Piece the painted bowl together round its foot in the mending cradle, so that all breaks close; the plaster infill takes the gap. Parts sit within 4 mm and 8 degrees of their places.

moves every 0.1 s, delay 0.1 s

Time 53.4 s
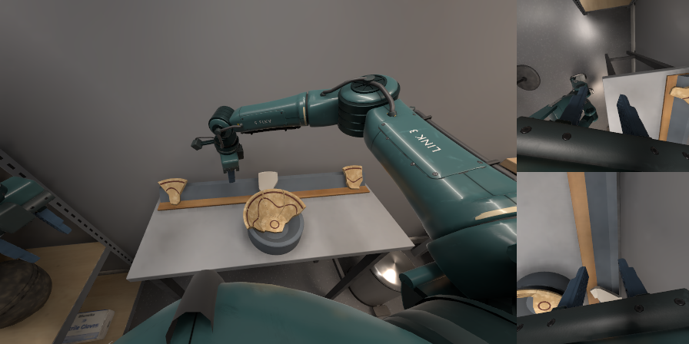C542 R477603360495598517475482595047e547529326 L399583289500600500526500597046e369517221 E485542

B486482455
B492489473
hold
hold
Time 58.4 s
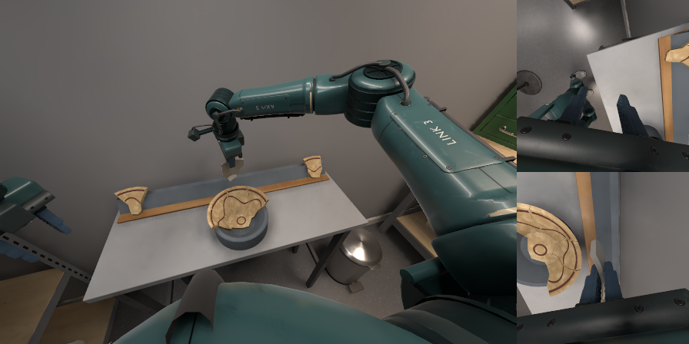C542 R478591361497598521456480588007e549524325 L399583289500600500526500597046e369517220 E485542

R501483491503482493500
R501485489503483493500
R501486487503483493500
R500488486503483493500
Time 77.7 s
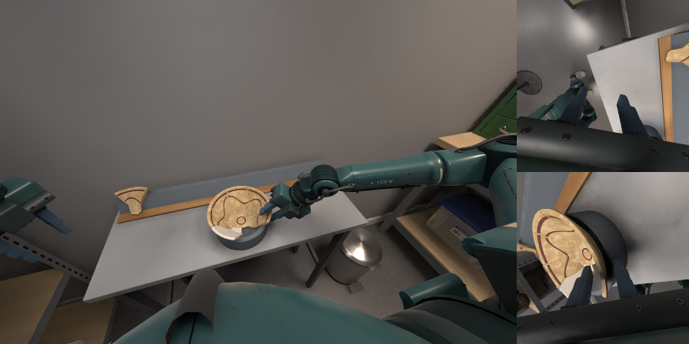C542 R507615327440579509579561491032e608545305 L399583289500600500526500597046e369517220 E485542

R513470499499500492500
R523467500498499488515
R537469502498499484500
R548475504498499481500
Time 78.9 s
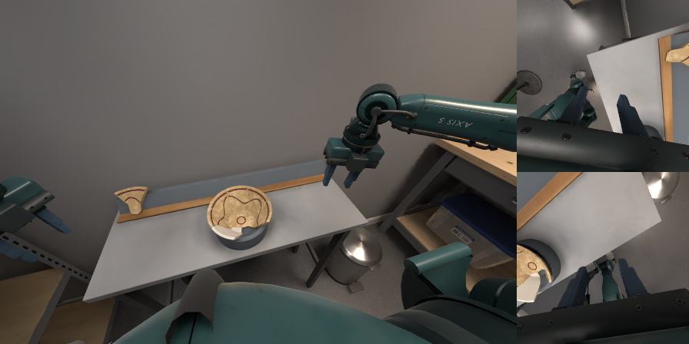C542 R555584331497600501600503491047e619531291 L399582289500600500526500597046e369517220 E485542

hold
R501500501500500499500
hold
hold
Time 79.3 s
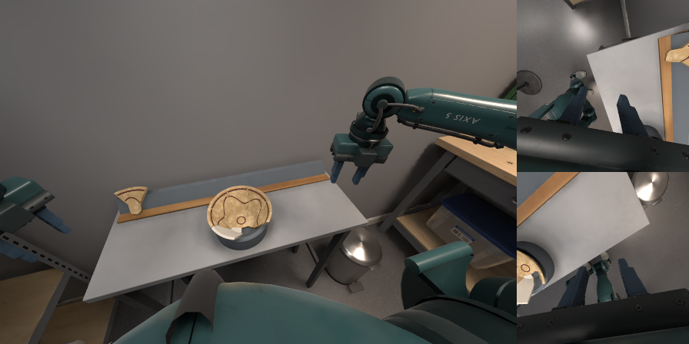C542 R558582332500600500600500491047e620531290 L399582289500600500526500597046e369517220 E485542

hold
L498500500500499500500
L494500500501498500500
L491500500501496500500e499502493
L487499500502494500500e500501492
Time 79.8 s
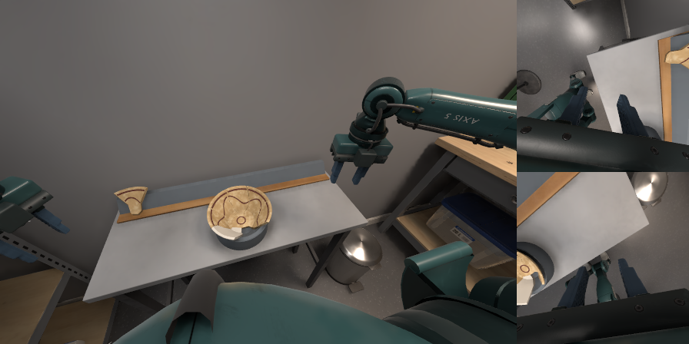C542 R558583332500600500600500491047e620531290 L398582289500600500525500597046e369518220 E485542

L484499500502492500500e499504490
L481500499502491499500e498507487
L479502498503490499500e499508486
L477503497503489499500e499510485
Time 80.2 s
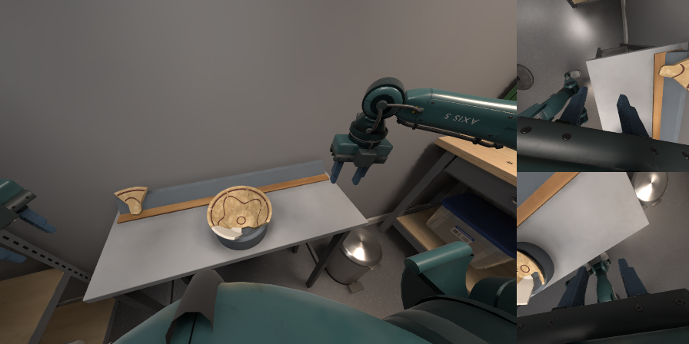C542 R558583332500600500600500491047e620531290 L391583289501600503514497599046e368520215 E485542

L476504497503488498500e499513485
L476506497503487497500e499516486
L477509497503487496500e499519486
L478512498503487496500e499521488
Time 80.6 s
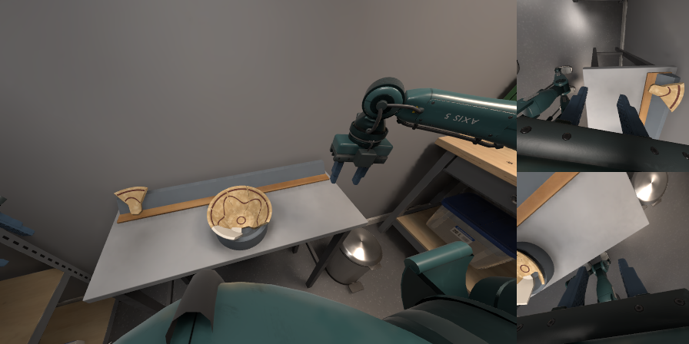C542 R558583332500600500600500491047e620531290 L381584287503600509495492600046e368526208 E485542

L481515500503487496500e499524490
L485518502503488495500e499527495
L488520504502489494500
L492522507502490494500
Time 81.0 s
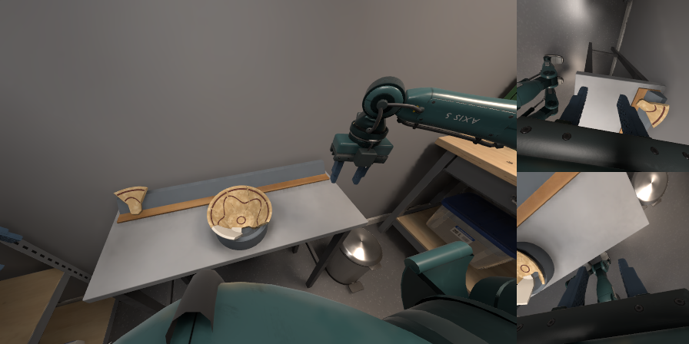C542 R558583332500600500600500491047e620531290 L373590287508599514476488596046e367536204 E485542

L496523511502492494500
L501523516501493494500
L506523521501495494500
R500500500 L511521525501497495500
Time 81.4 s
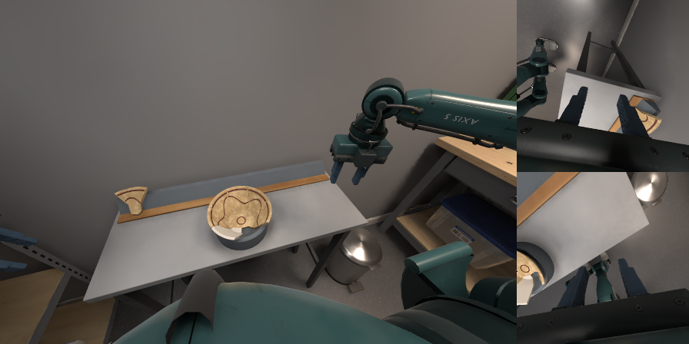C542 R558583332500600500600500491047e620531290 L371601292515597518462489592046e367527210 E485542

L514518528501498496500
L516516530500500497500
L518513532
L519509533500502500500
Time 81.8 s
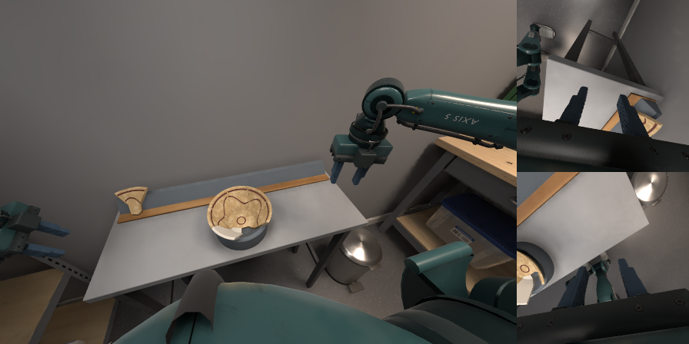C542 R558583332500600500600500491047e620531290 L376610303521596518459492591046e369520227 E485542

L519505533500503502500
L518502533500504503500e509503533
L517499531500504504500
L514497529500504506500
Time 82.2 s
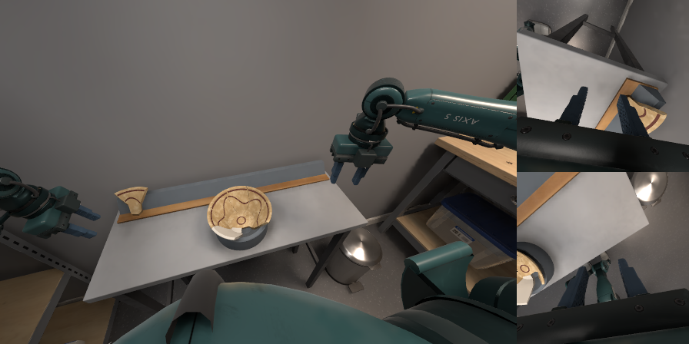C542 R558583332500600500600500491047e620531290 L384612317520597516463492592046e373520244 E485542

L512493528500503507500
L510492525500503507500
L507491523501503508500e511498518
L505490521501503508500
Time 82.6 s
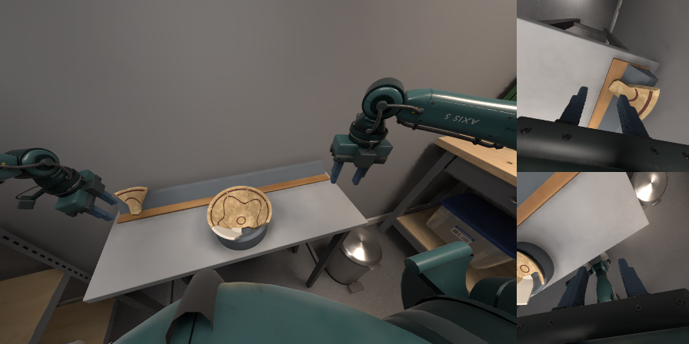C542 R558583332500600500600500491047e620531290 L389610329511598515469489594046e379517257 E485542

L503490518501502507500
L502490516501501507500
L501491513501501506500
L501492510500501505500
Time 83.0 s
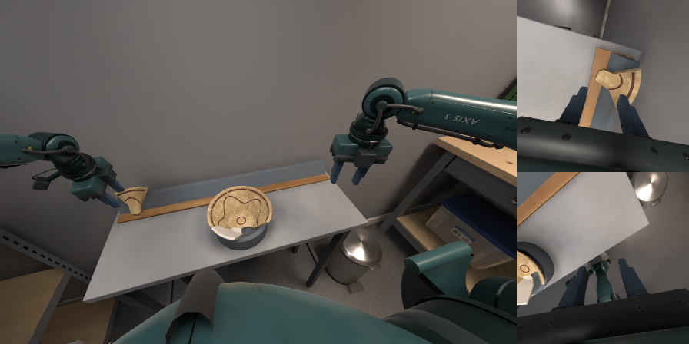C542 R558583332500600500600500491047e620531290 L391606338500599516473484595046e384515263 E485542

L500493507500501504500e506496505
L500495505
hold
hold
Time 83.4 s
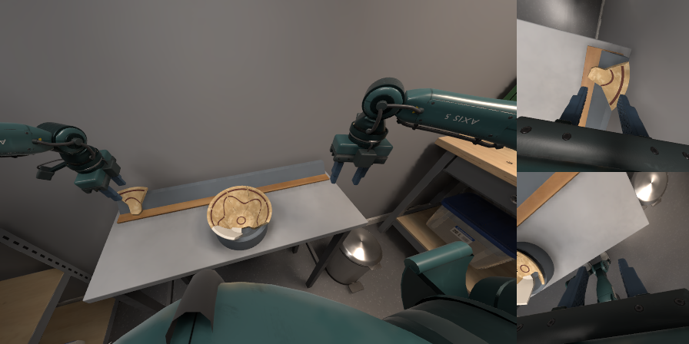C542 R558583332500600500600500491047e620531290 L391603341495598517475483595046e387513266 E485542

hold
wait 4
L500499501
hold
L500500500
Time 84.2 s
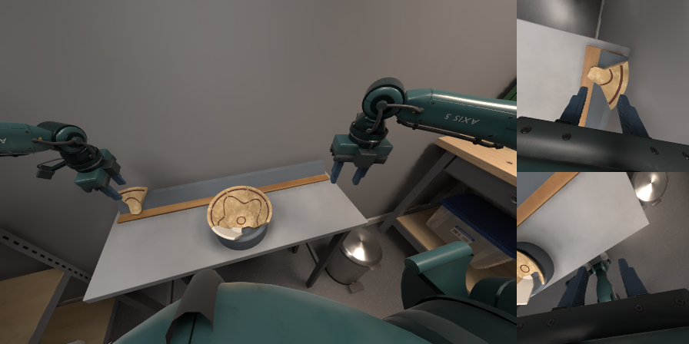C542 R558583332500600500600500491047e620531290 L391603341495598517475483595046e387513266 E485542

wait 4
L499500499
L497500497500499501500 B501500497
L495500494 B501500494
L493500491500498500500 B502500490
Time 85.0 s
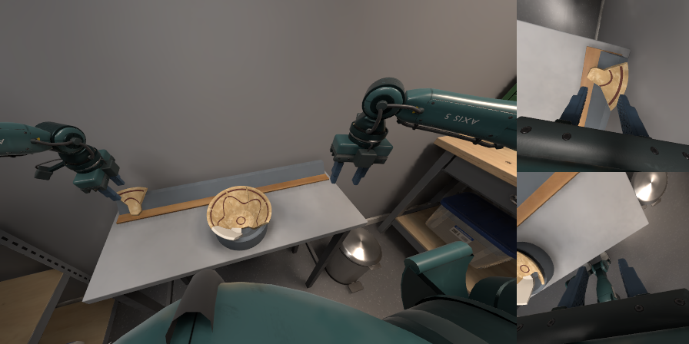C542 R558583332500600500600500491047e620531290 L390603341494598517475482595046e387513265 E485542

L490500487500497500500 B503500488
L488500485500497500500 B503500485
L487500483500497500500 B503500483
L486500480500496500500 B504499480
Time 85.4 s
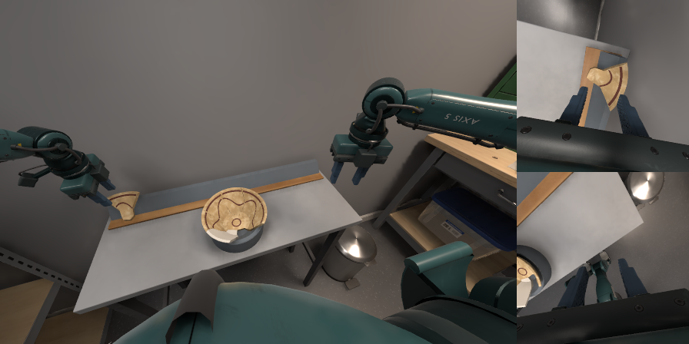C542 R558583332500600500600500491047e620531290 L386603335494598516471482594046e384512260 E485542

L485500478500495500500 B504499479
L484500478500496500500 B504500478
L484500477500496500500 B504500478
L485500476500495500500 B504500478
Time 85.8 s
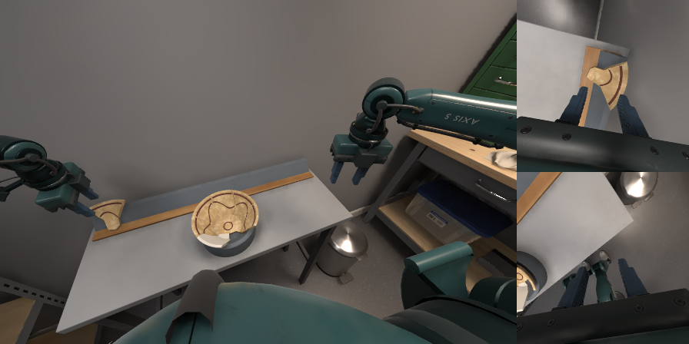C542 R558583332500600500600500491047e619531290 L379603325493598517465482592046e379510251 E485542

L486500477499495500500 B504499478
L487500478499496500500 B504499479
L488501479500497500500 B504500481
L490501481500497500500 B504500483
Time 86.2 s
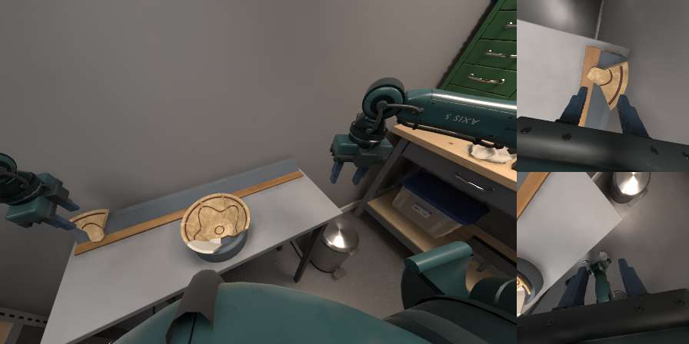C542 R558583332500600500600500491047e619531290 L373603315492598516459482589046e376509242 E485542

L491500483500497500500 B503500485
L493500487500497500500 B502500488
L495500490 B502500491
L496500493499499500500 B502499494
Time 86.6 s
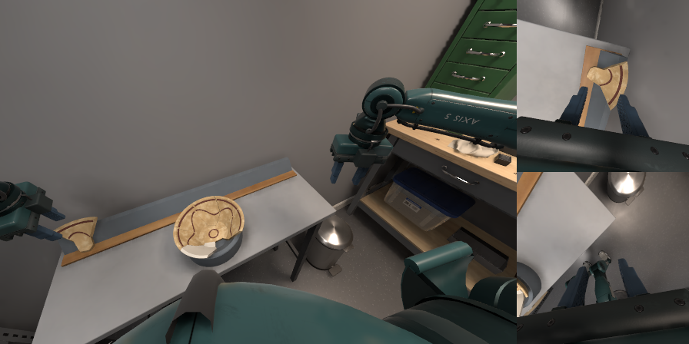C542 R558583332500600500600500491047e620531290 L369603308491598516455482588046e373510235 E485542

hold
hold
hold
hold
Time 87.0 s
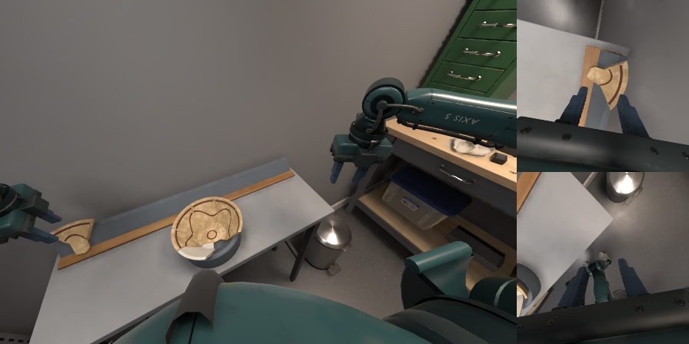C542 R558583332500600500600500491047e620531290 L369603307491598515455483587046e373510235 E485542

hold
L500500500
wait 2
E504500
E523500
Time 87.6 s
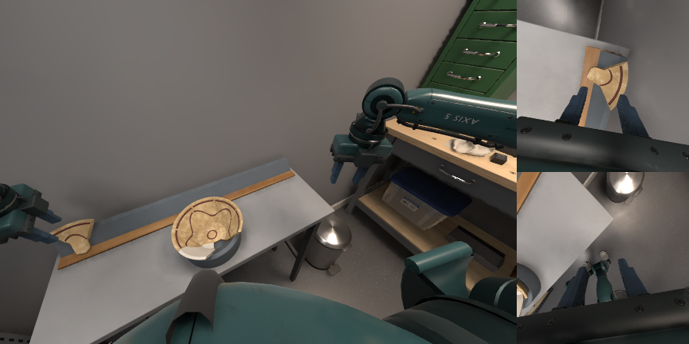C542 R558583332500600500600500491047e620531290 L369603307491598515455483588046e373510235 E485542

E550500
E573500
E576500
E558500
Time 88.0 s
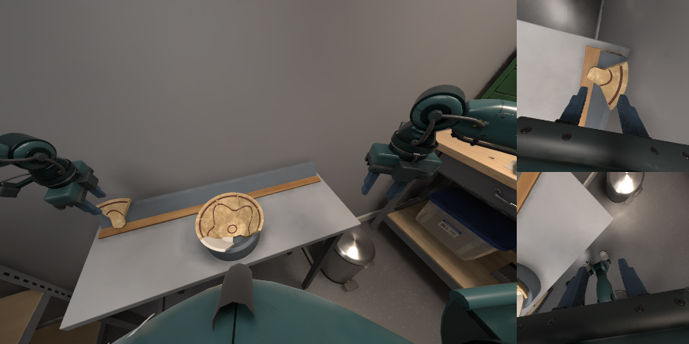C542 R579583317500600500595500470047e630531263 L388603333494598516474483595046e377510261 E497542

hold
hold
hold
hold
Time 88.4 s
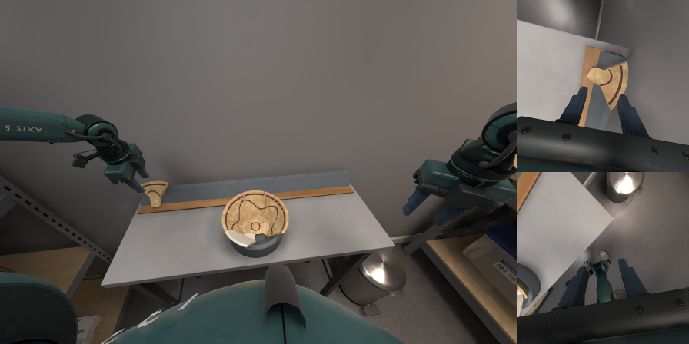C542 R591583304500600500590500456047e634531243 L406603349497598517489483598046e384510280 E506542

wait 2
L499505507
L498511514
L498520520501500500500
L498527522
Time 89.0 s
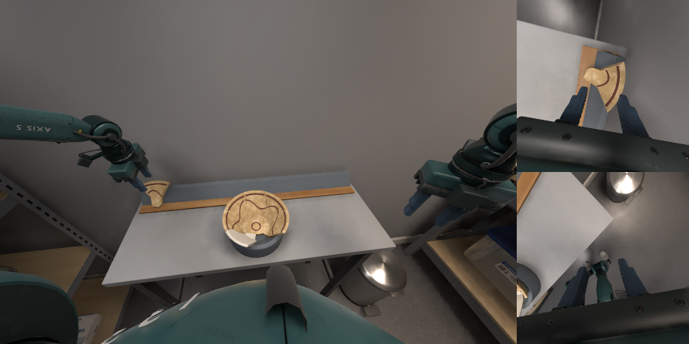C542 R591583304500600500590500456047e634531242 L406605353497598517490483598046e385511283 E506542

L498527516
L498523509
L499518505
L500513503
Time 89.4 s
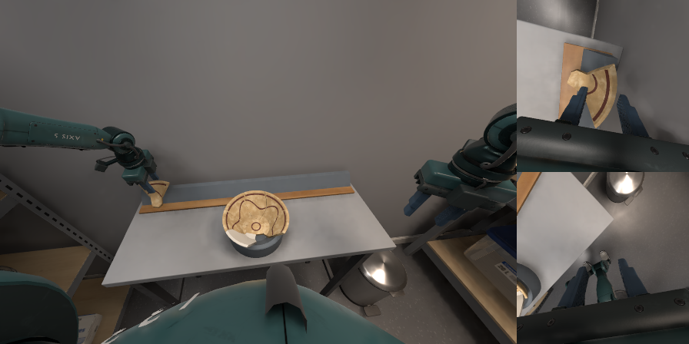C542 R591583304500600500590500456047e634531242 L405616359497598518490482598046e390517291 E506542

L500506501
L500502500
hold
L500500500500500501460
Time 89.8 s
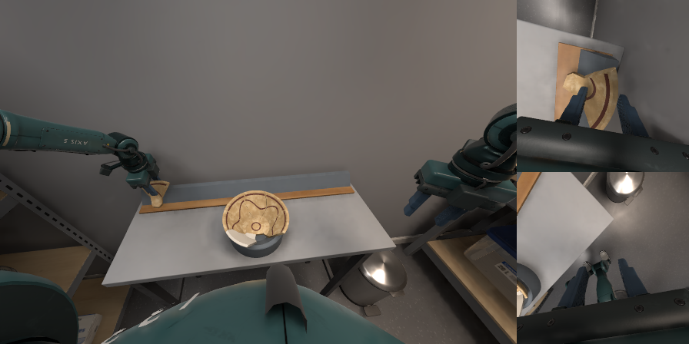C542 R591583304500600500590500456047e634531242 L405620360497598518490482598046e390519293 E506542

L500500500500500501460
L500500500500500500460
L500499501501500499461
L499501502
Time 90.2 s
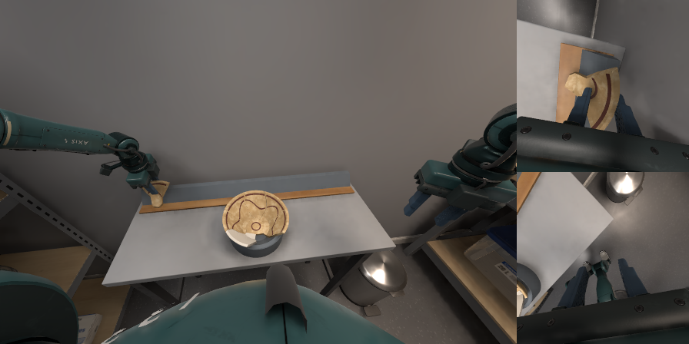C542 R591583304500600500590500456047e634531243 L405619360496598517490483598034e391519294 E506542

hold
hold
hold
L499499500
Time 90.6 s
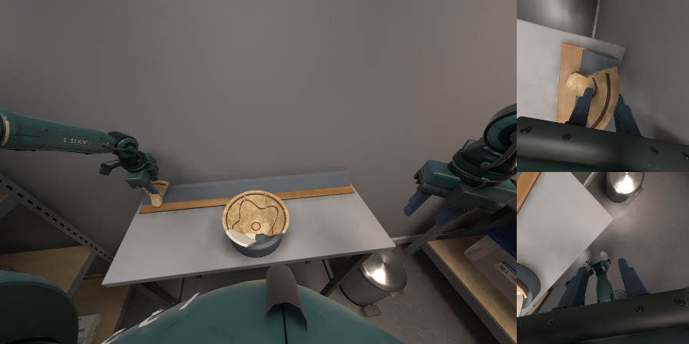C542 R591583304500600500590500456047e634531243 L405619360497599517489483598032e390519293 E506542

L500496497
L500494494
L500494493
L500495492
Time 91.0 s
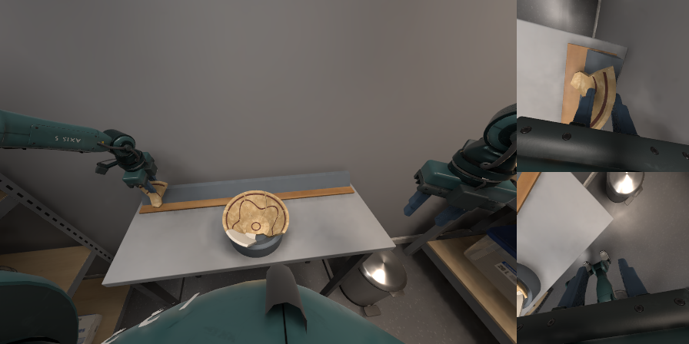C542 R591583304500600500590500456047e634531242 L405616357497599517490483598024e389517291 E506542

L500495491
L500495490
L500494491
L501491491
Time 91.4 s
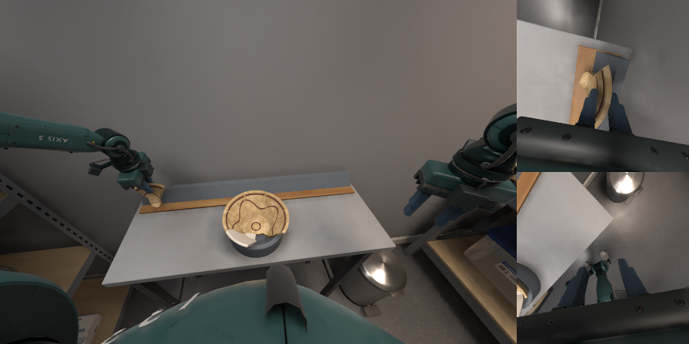C542 R591583304500600500590500456047e634531242 L406613353497598518490482598015e387514287 E506542

L500487491
L501482490
L502480484500501501500
L504479477498506501500
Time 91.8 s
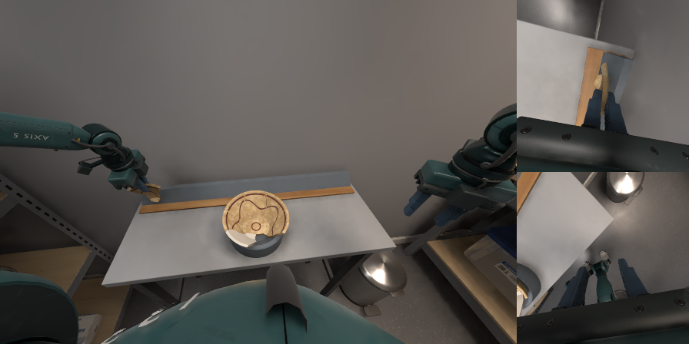C542 R591583304500600500590500456047e634531242 L406607347497598518490482598007e384511281 E506542

L505479472496512501500
L505482469495516502500
L505484468494517502500
L506486467494517501500
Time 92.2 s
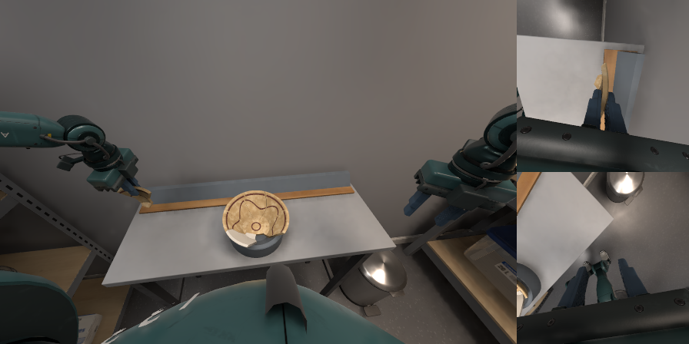C542 R591583304500600500590500456047e634531242 L408598335497599513508487599007e380508271 E506542

L506487466494517500500
L506488466494517500500
L505490467494517500500
L505493469495515500500
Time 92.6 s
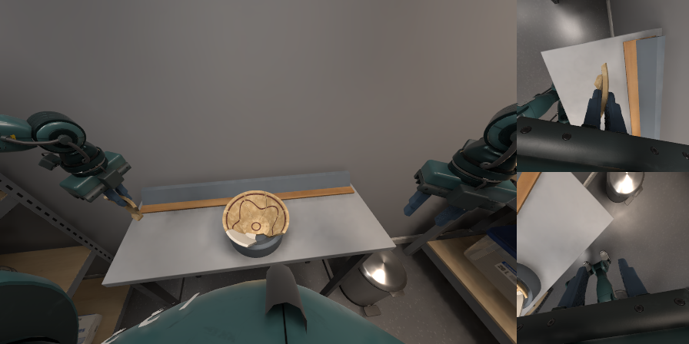C542 R591583304500600500590500456047e634531242 L411592321500600506533495594007e375509260 E506542

L504495474495512500500
L502497481497508500500
L501499487498504500500
L501499493499502500500
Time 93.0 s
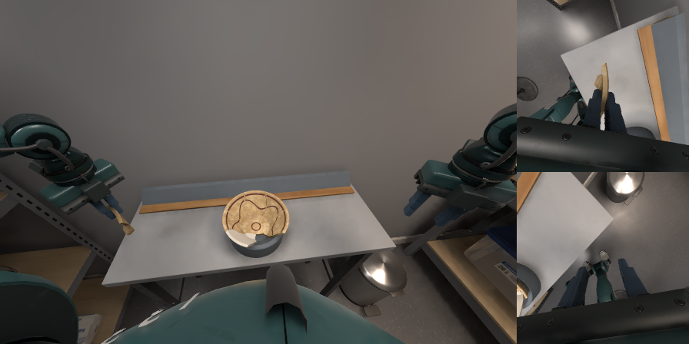C542 R591583304500600500590500456047e634531242 L412590311500600501547499588007e373509252 E506542

hold
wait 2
L500500500
L500500499
L500501497500502500500e497507498
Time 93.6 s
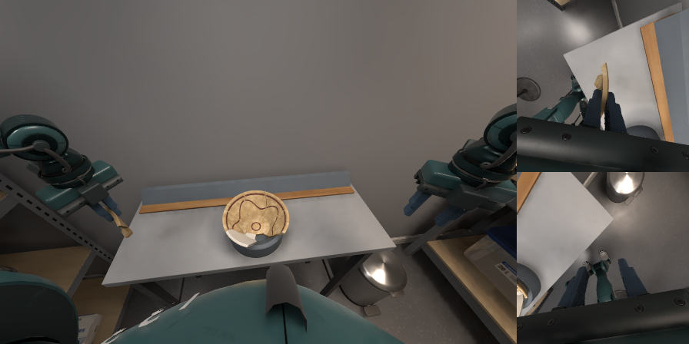C542 R591583304500600500590500456047e634531242 L412590310500600500548500588007e373508251 E506542

L501502496500504500500e494514496
L503504495500505500500e492520496
L505504494500506500500e492523497
L507504495500508500500e491528498
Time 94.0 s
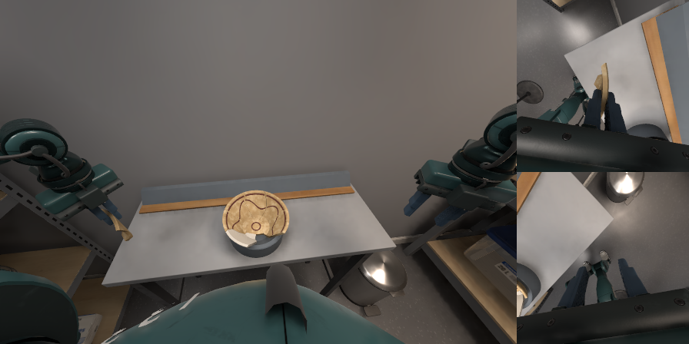C542 R591583304500600500590500456047e634531242 L413591308500600500553500585007e371514250 E506542

L508505495500509500500e491534499
L510504495500510500500e494536503
L512504497500510501500e495534506
L514504497500511501500e497533510
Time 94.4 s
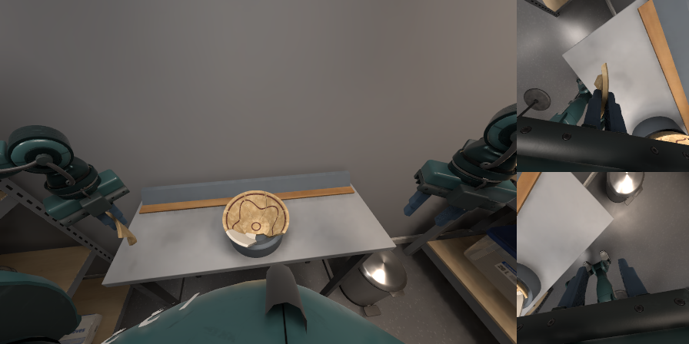C542 R591583304500600500590500456047e634531242 L417593306500600500565500576007e368527250 E506542

L516503498500513500500e500530511
L518502498500514500500e501527514
Re499499500 L520502498499516500500e504523517
L521501499500518500500e505518520
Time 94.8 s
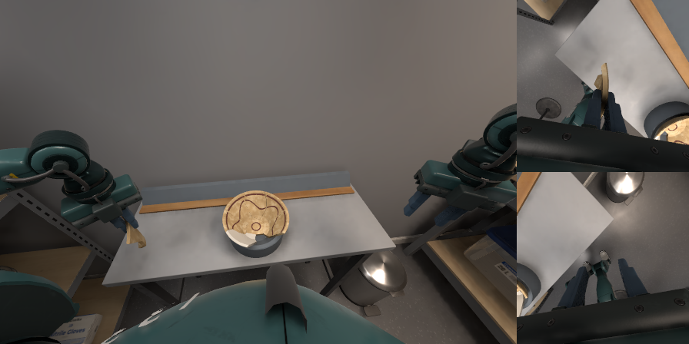C542 R591583304500600500590500456047e634531242 L424595305500600500579500562007e368541255 E506542

L523500500500519500500e507516523
L525498500500521500500e508514525
L525496501500523499500e509507525
L524495500500524499500e510502525
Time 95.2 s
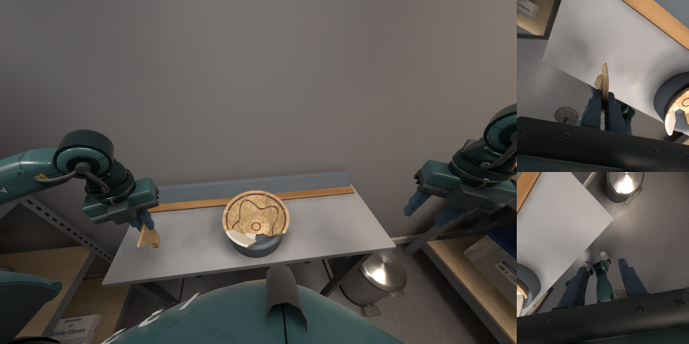C542 R591583304500600500590500456047e634531242 L435594305500600500594500535007e371548265 E506542

L523494500500523500500e510498525
L521493500500523500500e510497523
L519493500500523500500e510492521
L516493500500522500500e509491518
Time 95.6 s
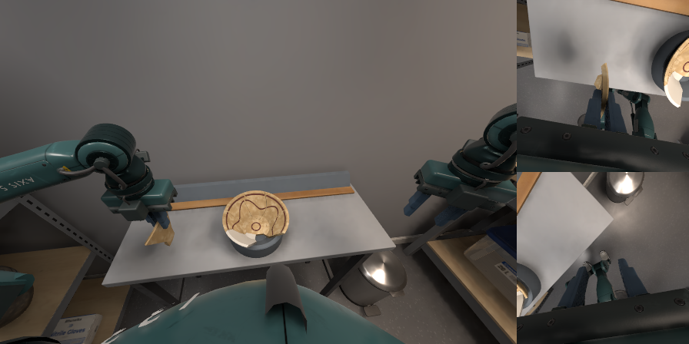C542 R591583304500600500590500456047e634531242 L444592305500600500600500500007e375548275 E506542

L513492500500520499500e507490513
L511493500500517499500e505490510
L508493500500515500500e505489509
L506494501500512500500e504491507
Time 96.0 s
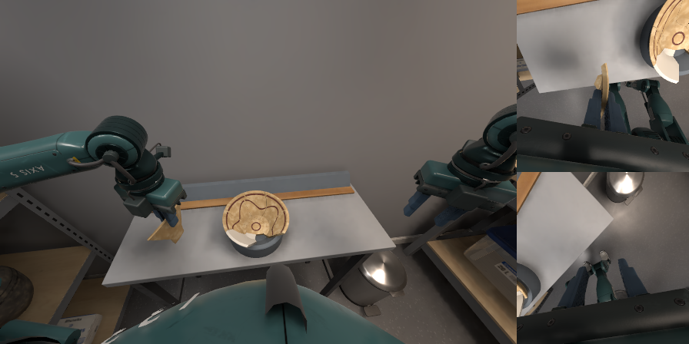C542 R591583304500600500590500456047e634531242 L450589305500600500596500471007e378543282 E506542

L504496501500509500500e503493505
L502497500500506500500
L501498500
hold
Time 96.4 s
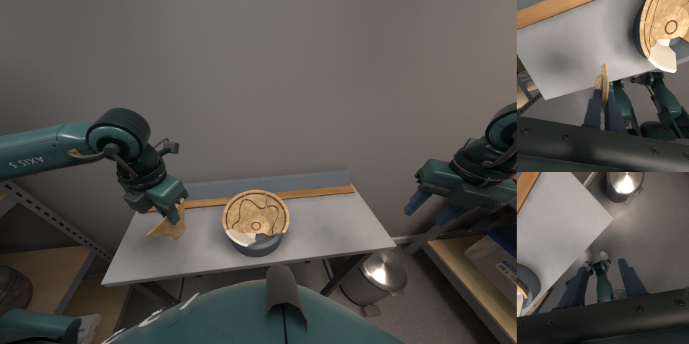C542 R591582304500600500590500456047e634531242 L451586305500600500591500460007e379540284 E506542

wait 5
L499500499
hold
L500500500
hold
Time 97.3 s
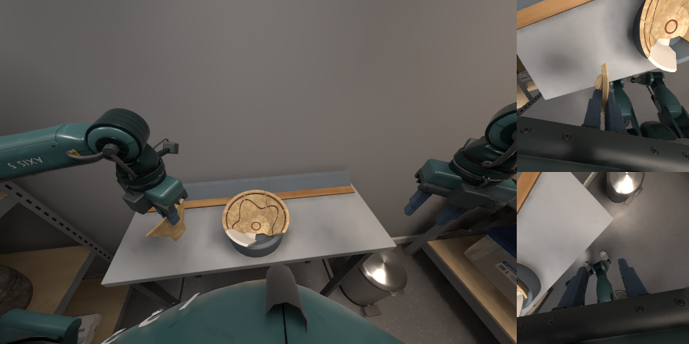C542 R591582304500600500590500456047e634531242 L451587305500600500592500460007e379540284 E506542

L502497499501501501500
L504492497502503501500
L512487495505507502500
L524485493508511504500
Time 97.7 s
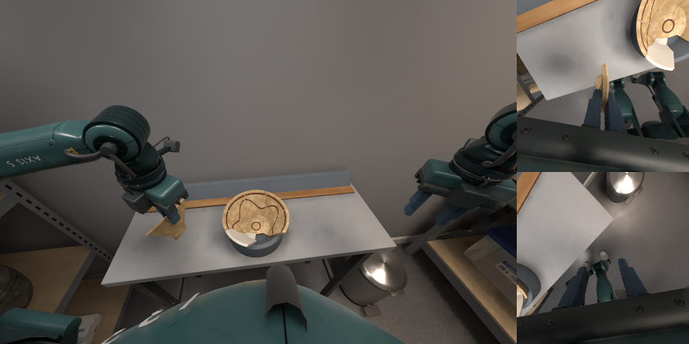C542 R591582304500600500590500456047e634531242 L452584304499600503590502457007e380539285 E506542

L535487494510513505500
L541492496510514506500
L543497497510515506500e553478541
L543501497510514506500e557469534
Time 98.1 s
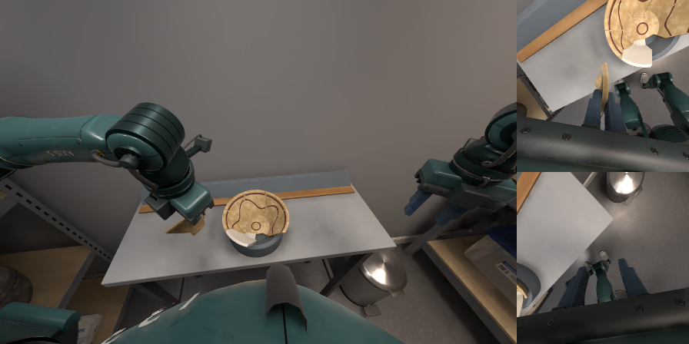C542 R591582304500600500590500456047e634531242 L468580302493598518579517441007e395536301 E506542

L541503498510514507500e561470527
L541506499510514508500e564475522
L541510499510513508500e568475514
L541513499509513509500e568484509
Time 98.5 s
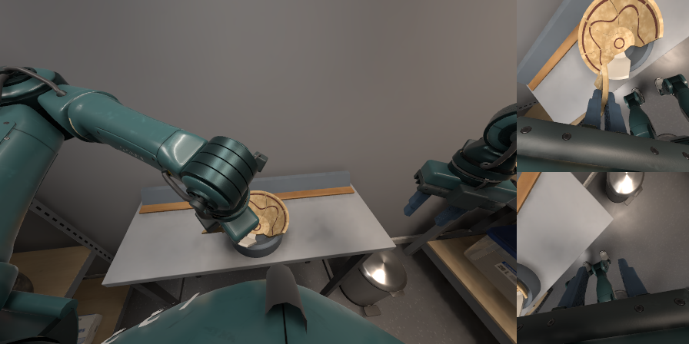C542 R591583304500600500590500456047e634531242 L486582301487593535562535430007e422524313 E506542

L539516500509513510500e568484501
L536520500509513510500e565490496
L530523500508512509500e556501494
L522526500507511509500e545510495
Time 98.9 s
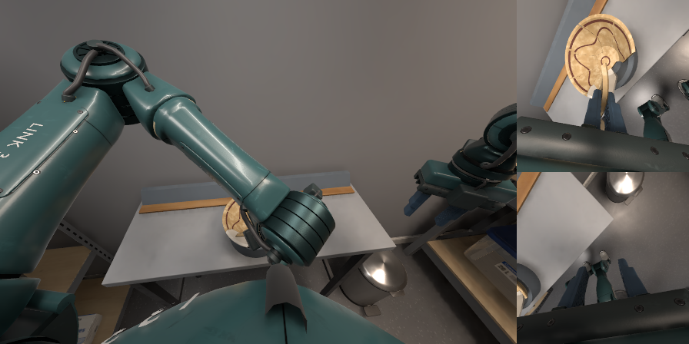C542 R591583304500600500590500456047e634531242 L502590301482584550541553426007e452517315 E506542

L513524501505508507500
L506518500503504504500
L502511500
hold
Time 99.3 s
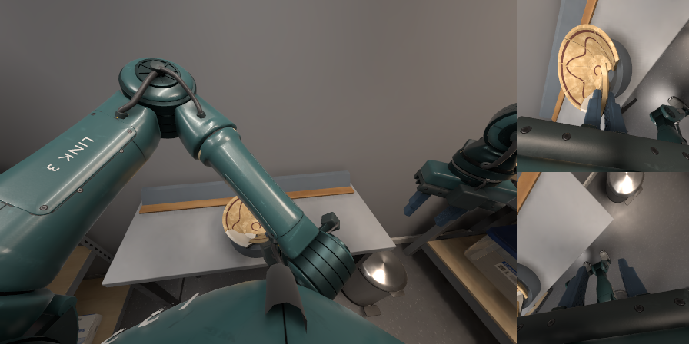C542 R591583304500600500590500456047e634531242 L508600302480579558529561426007e467521313 E506542

hold
hold
L500504500500501500500
L500510501500501501500
L500514501
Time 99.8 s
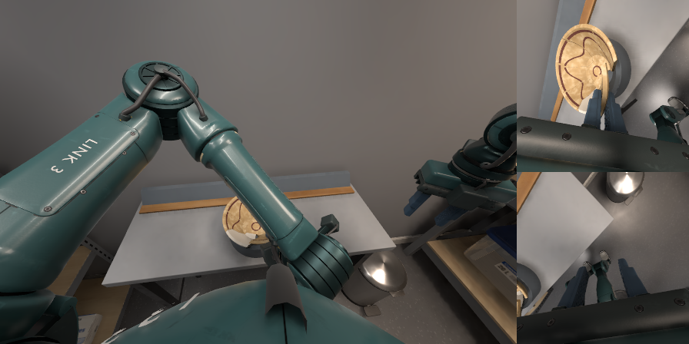C542 R591583304500600500590500456047e634531242 L508601302480579558529561426007e467522313 E506542

L500515500
L499515500
L500513501
L499511502
